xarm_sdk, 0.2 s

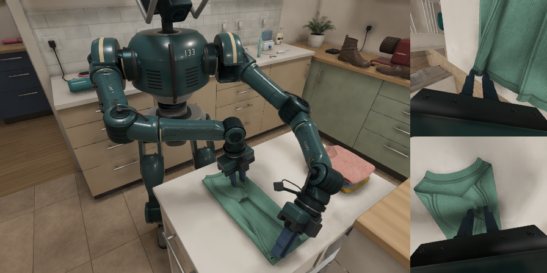R 388 171 848, 0 16 -99, -33 93 15, 24. L 640 196 851, 32 -56 -76, -15 77 -63, 18. Base. Camera 895 -45 1402, -80 16 -57, 20 98 0
right.set_servo_cartesian([387.8, 171.4, 847.7, 171.4, 2.7, -161.2])
right.set_gripper_position(183)
left.set_servo_cartesian([639.7, 195.9, 851.4, -140.6, 9.5, -161.5])
left.set_gripper_position(139)
base.move(0.0, 0.0, 0.0)

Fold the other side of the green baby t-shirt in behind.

right.set_servo_cartesian([386.2, 176.8, 847.8, 171.1, 2.8, -161.2])
left.set_servo_cartesian([647.1, 198.5, 851.1, -140.9, 10.5, -161.5])
